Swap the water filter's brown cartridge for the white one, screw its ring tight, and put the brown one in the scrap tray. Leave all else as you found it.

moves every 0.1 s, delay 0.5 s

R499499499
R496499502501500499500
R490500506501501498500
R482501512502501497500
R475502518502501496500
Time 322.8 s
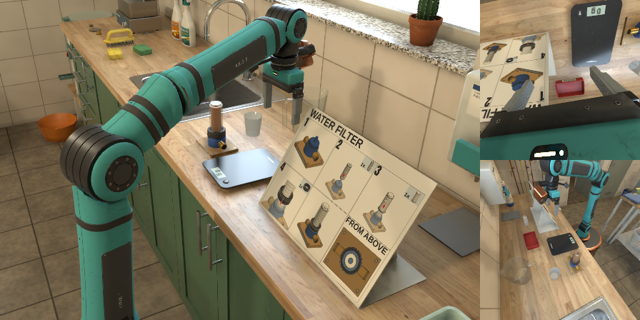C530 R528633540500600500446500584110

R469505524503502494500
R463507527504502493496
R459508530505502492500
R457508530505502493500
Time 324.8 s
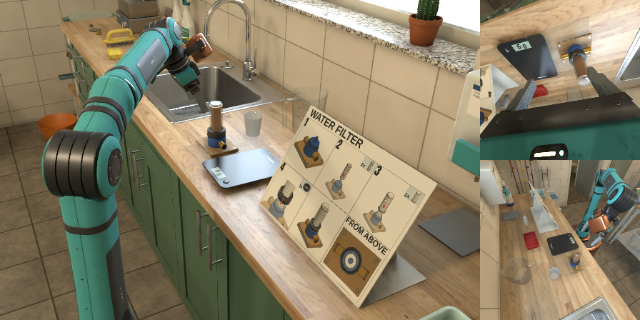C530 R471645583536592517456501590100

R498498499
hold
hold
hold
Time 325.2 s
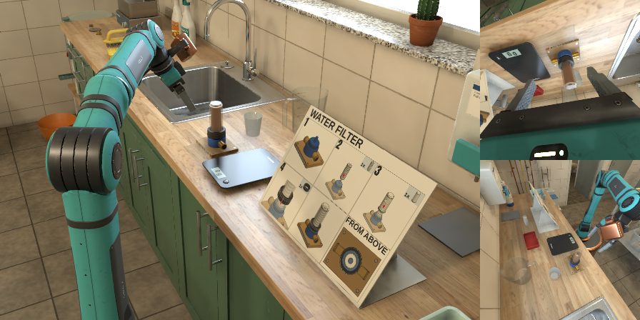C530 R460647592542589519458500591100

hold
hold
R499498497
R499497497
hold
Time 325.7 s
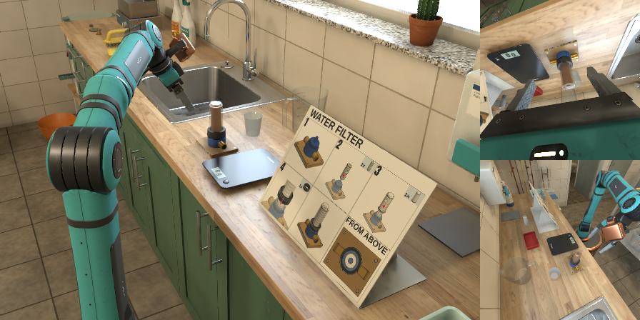C530 R460647592542588520458500591100

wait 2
R499501501501502498500
R498503505501505497503
R497506510501508495500
R498508514501511493493
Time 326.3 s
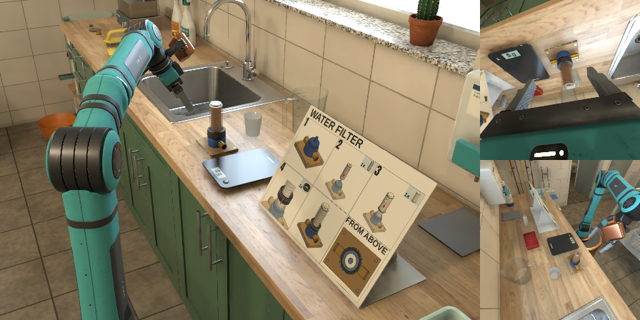C530 R460647592542588520458500591100

R499511515502513492500
R499512516502514491495
R501513515502515490500
R503513514501515490500
R505513512502515490500
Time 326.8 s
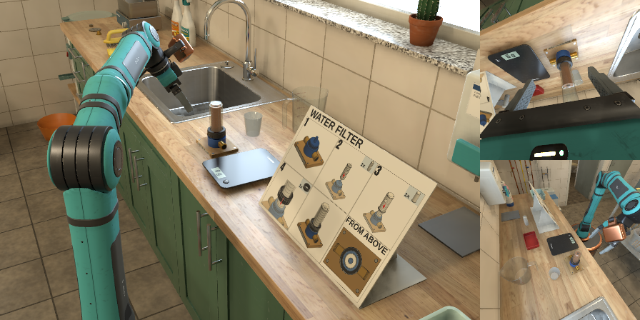C530 R459648594546587518463500593103

R507513510502515490496
R509513508502515490500
R510513506501515491500
R512513505499516492500
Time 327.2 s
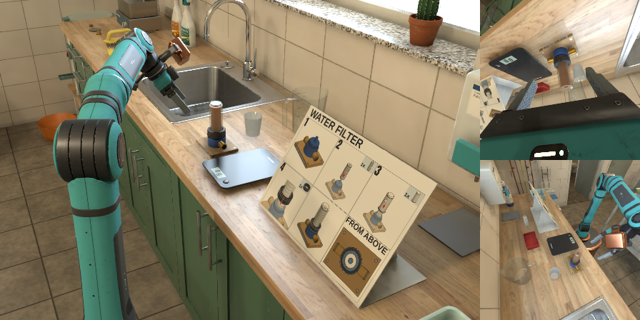C530 R459653600557581511479501598095

R513513504499516493500
R514514504498517493500
R515513503498517493503
R516514503498517493500
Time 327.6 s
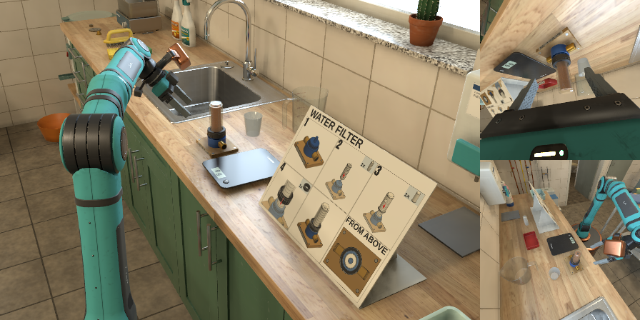C530 R461658604568573501498500600091

R518514503498516494495
R517513501498514494500
R515509500499512495500
R510506499499508496504
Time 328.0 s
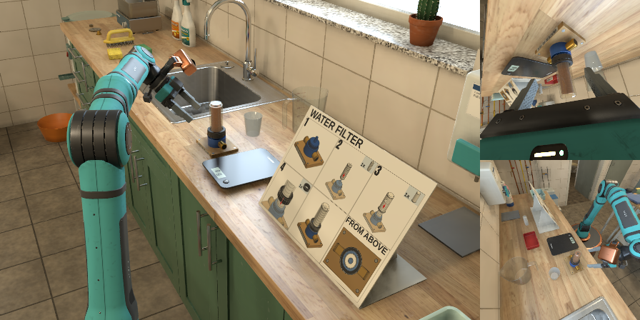C530 R466663606573567486518500598091

R507504499499506498500
hold
hold
hold
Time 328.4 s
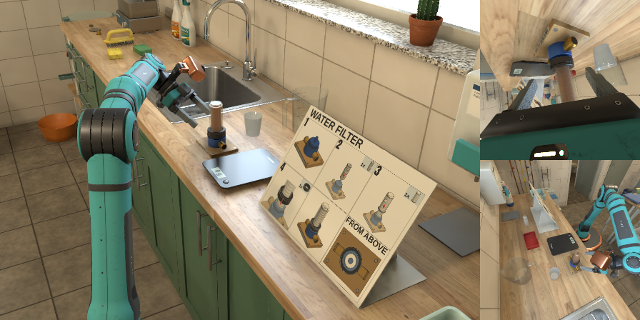C530 R471668608574561471536500593094

hold
hold
hold
R502500498501500500503
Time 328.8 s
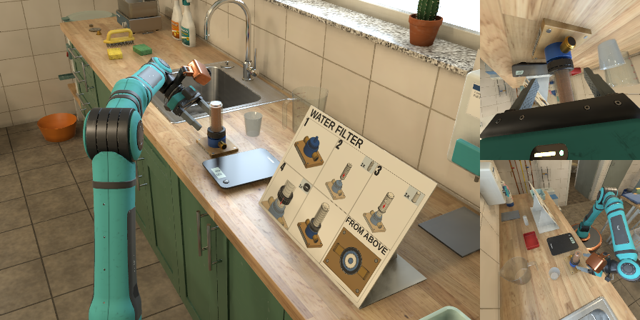C530 R475671608573557462546500589088

R505502496501500500495
R509505494
R511508493500500500491
R514511492
R515512491
R514511491
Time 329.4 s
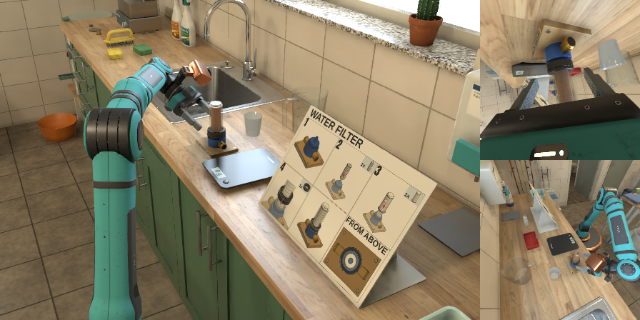C530 R475671608573557462546500589090

R512508492500500500496
R509506494
R506504495
R503501497
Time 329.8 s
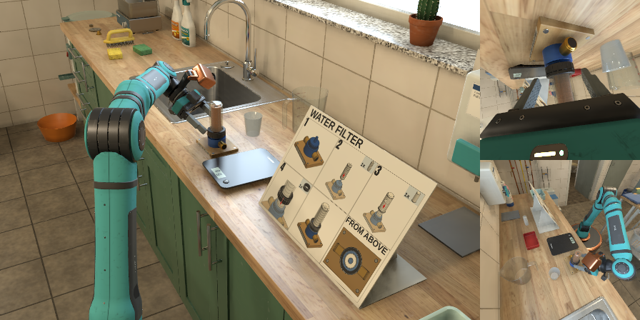C530 R479674606573558462546500589080

R501499498
hold
R500498499500500499460
R499498499500500499460
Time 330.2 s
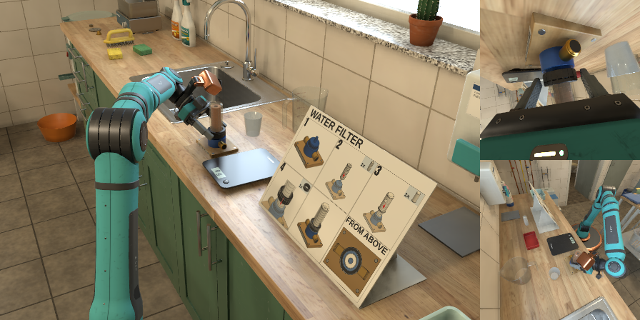C530 R484678604573558462546500589076

R499498499500500500460
R499499498500500500490
R499499498500500500490
R499499498500500500490
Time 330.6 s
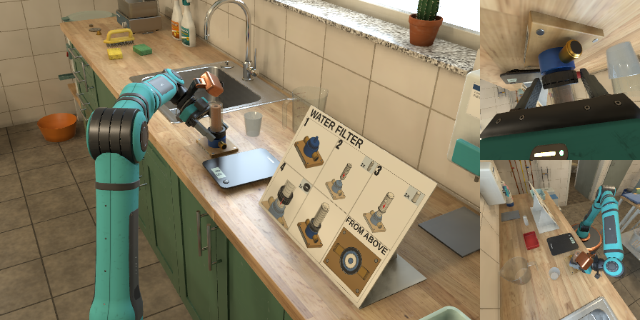C530 R485679603573558462546500589076

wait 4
R499499498500497500500
R499499499500495500500
R499499499500490500500
R499499499500486500500
R499499500500483500500
R498499500500481500500
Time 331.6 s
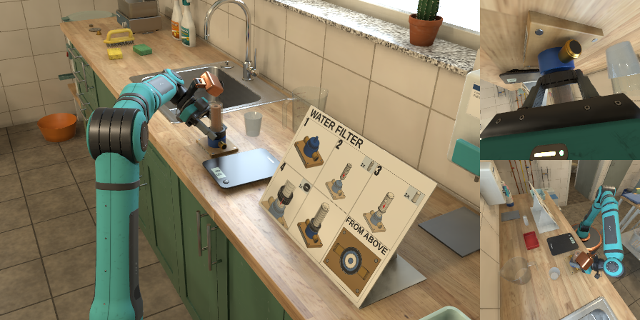C530 R485679603573557462546500589058

R498499500500480500500
R498499501500480501500
R498498500500480501500
R498498500500480501500
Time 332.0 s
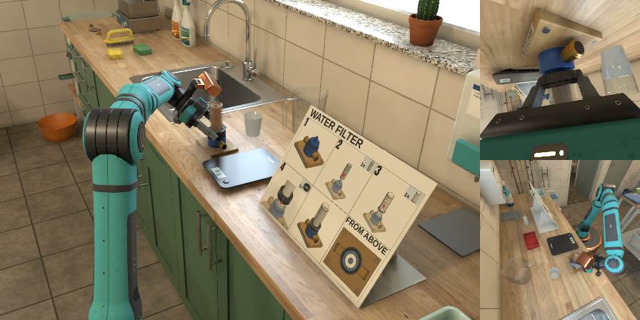C530 R485679604577557472534500594058

R498498500500479500500
R498499499500480500500
R497499499500480501500
R497499499500480501500
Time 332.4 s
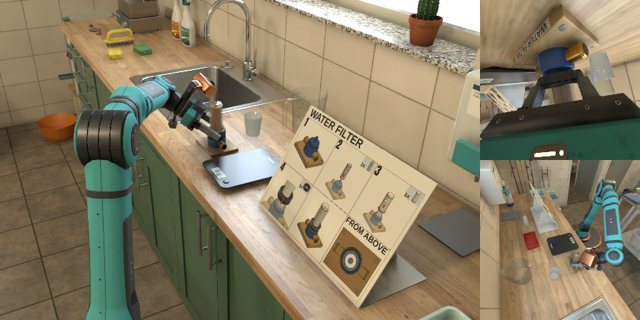C530 R486679605582557490513500599058

R497499499500480501500
R497498499500480500500
R497498498500480500500
R497498498500479500500
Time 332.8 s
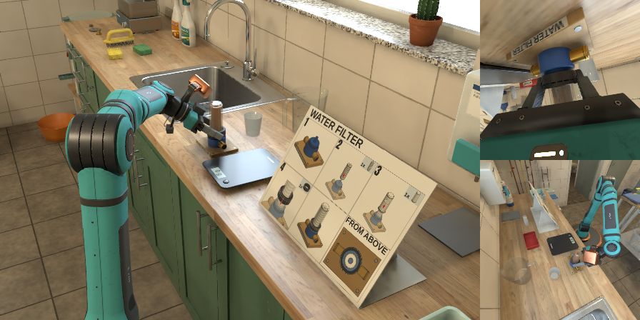C530 R486679606582557511487500599058

R497498498499479500500
R497498498499480500500
R497498498499480500500
R497498497499480501500
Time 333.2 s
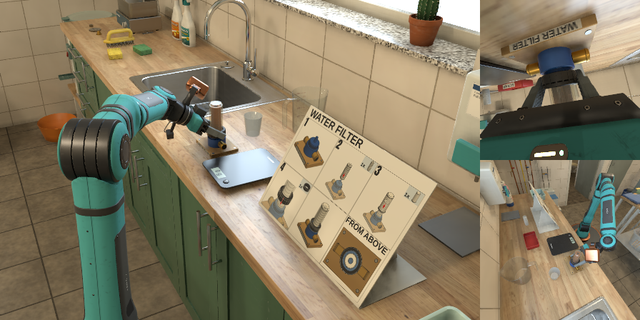C530 R485679607575557533460500592058

R497498497499480501500
R497498497499480500500
R497498497500481500500
R497499497500483500500
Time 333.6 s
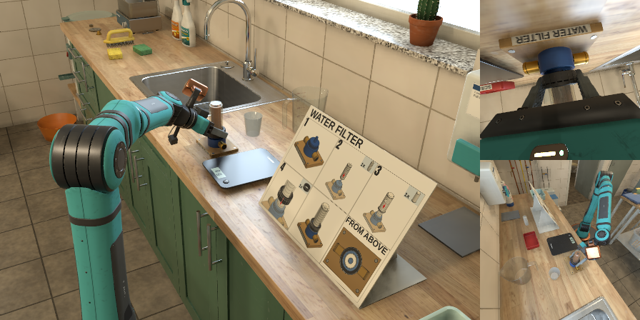C530 R485679607566557550440500580058

R498499497500486500500
R498498496500487500500
R499498496500489500500
R499498496500490500500
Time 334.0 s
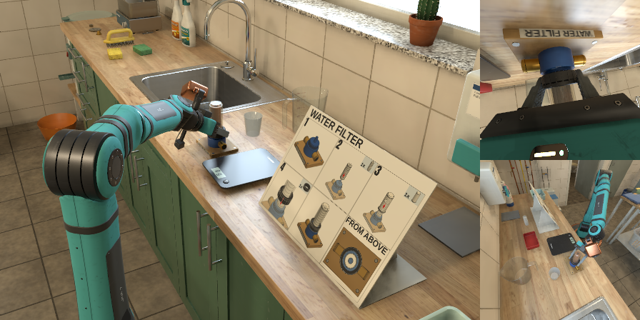C530 R484679608549557566420500560058

R500498496500491500500
R499498496500492500500
R499498496500493500500
R499498496500493500500
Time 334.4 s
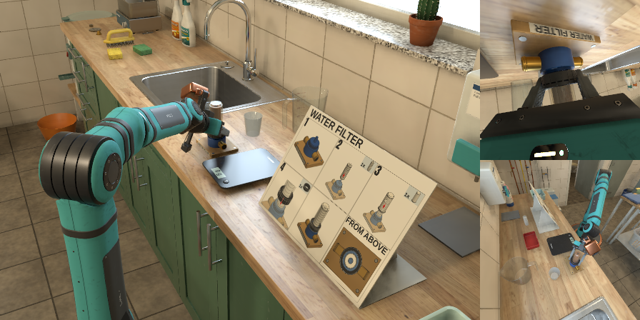C530 R483679608536557574410500544058

R499498496500493500500
R499498496500492500500
R499498496500492500500
R499498496500492500500
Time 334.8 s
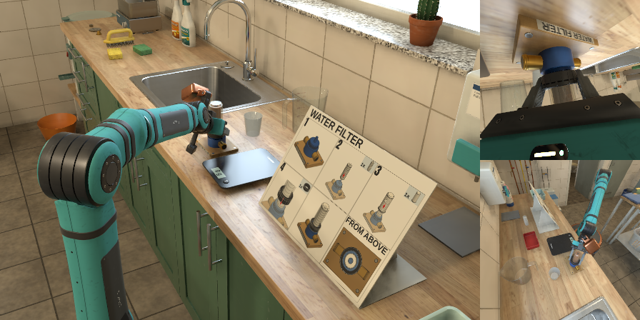C530 R483679609527557577406500533058

R499498496500492500500
R499498496500491500500
R499498496500490500500
R499498496500488500500
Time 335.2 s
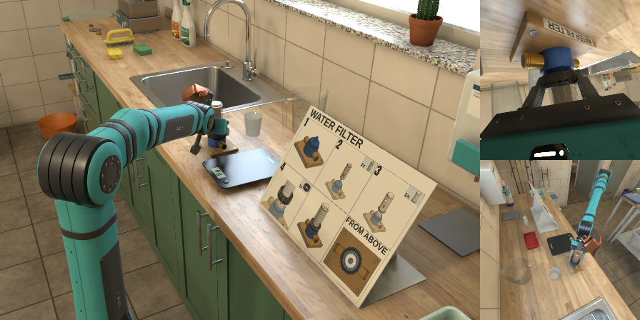C530 R483679609520557580403500524058

R499499496500486500500
R499499496500484500500
R499499496499482500500
R499498496499481500500
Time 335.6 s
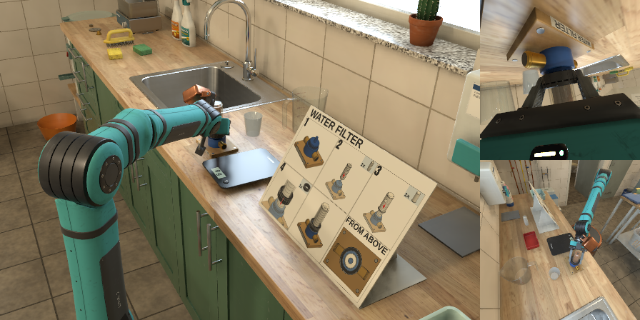C530 R482679609511557581401500513058

R499498496500480500500
R499498496500480500500
R499498496500479500500
R499498495500479500500
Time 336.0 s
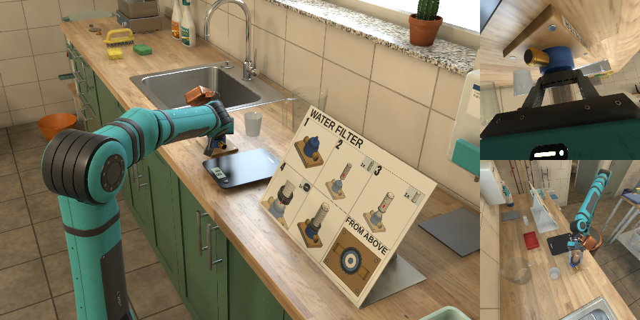C530 R482679609496557582400500495058

R499498495500480500500
R500498495500480500500
R499499495500480500500
R499499495500479500500
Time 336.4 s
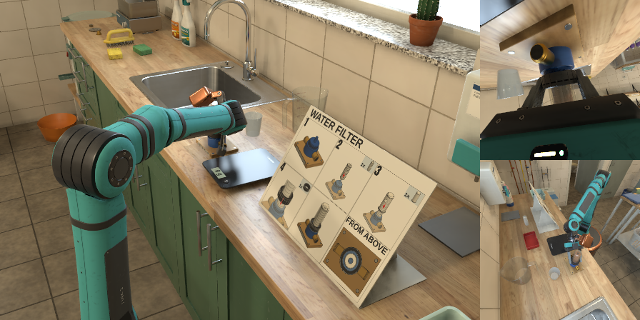C530 R481679609476557578404500471058

R499499495500479500500
R500499495500479500500
R500499495500480500500
R500499495500480500500
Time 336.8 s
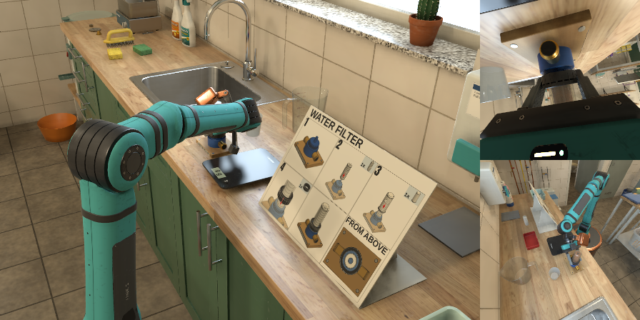C530 R480679608456557569415499447058

R500499495500482500500
R500499495500484500500
R501499495500488500500
R501499496500491500500
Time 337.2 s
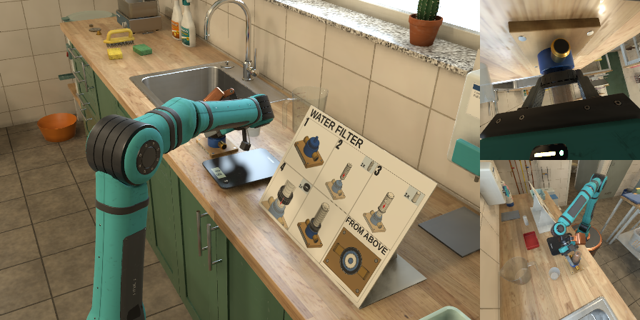C530 R479679607440557556432499427058

R501499496
hold
hold
R501499496500499500518
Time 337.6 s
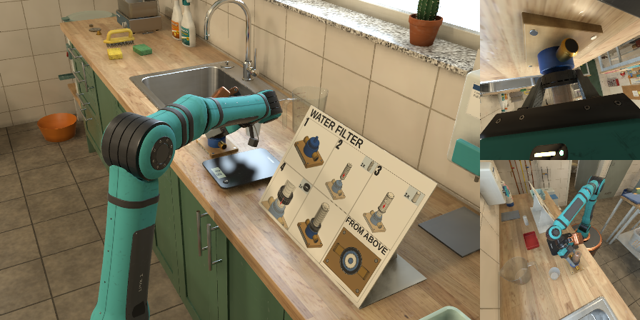C530 R479679607429557542449499414058

hold
hold
hold
R500499500501502500500
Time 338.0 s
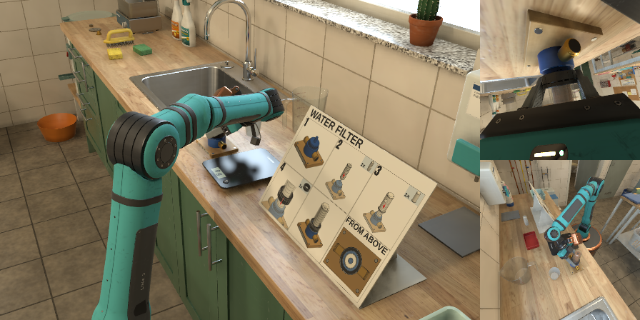C530 R479679607427557538453499411058

R499499500501504500500
R500498500500508500500
R500498500500512500500
R501498501500516500500
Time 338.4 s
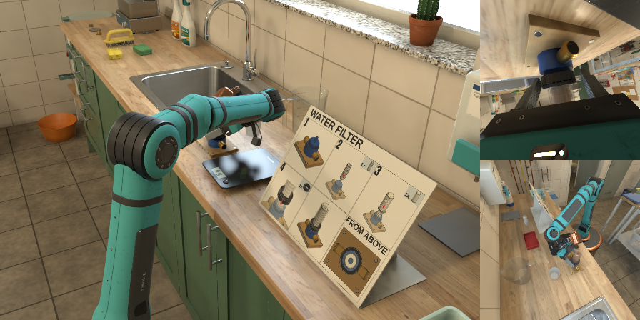C530 R479679606427557537454499411076

R501498500500519499500
R501498500500521499500
R501497500501522499500
R501498500501523500500
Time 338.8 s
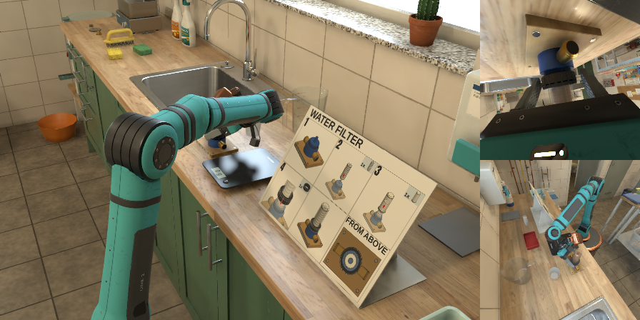C530 R479679606429557542449499414076

R501497500501523500500
R502498500500522500500
R502498500500522500500
R502499500500522499500
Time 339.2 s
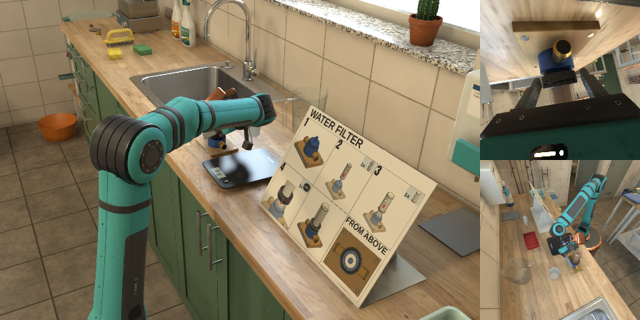C530 R479679607441558557430499428076

R501498500500523499500
R502498499500522499500
R502498499500522500500
R503498499501522500500
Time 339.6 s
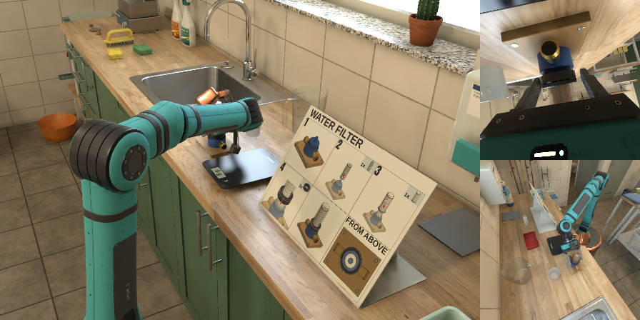C530 R480678608459557571413499450076

R502499499501522499500
R502499498500521499500
R501499498500519499500
R501499498500516500500
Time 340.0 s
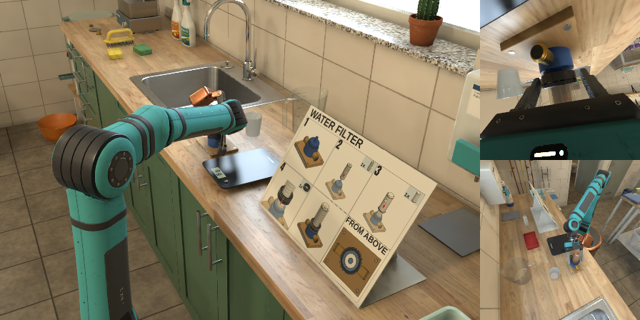C530 R481679608480558579403499476076

R501499499501513500500
R501498499501512500500
R501498498500511500500
R501498498500510500500
